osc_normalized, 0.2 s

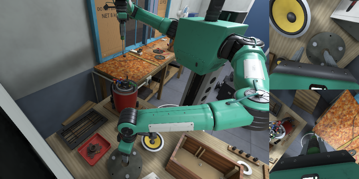R 499 -295 402, 0 0 -100, -26 -97 0, 29. L 720 277 51, 0 0 -100, 70 71 0, 73. Base. Camera 837 516 602, -39 -69 -61, -88 46 4

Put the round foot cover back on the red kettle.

[0.000, 0.000, 0.000, 0.000, 0.000, 0.000, 1.00, -0.001, 0.002, -0.038, 0.000, 0.000, 0.000, -0.33, 0.000, 0.000, 0.000]
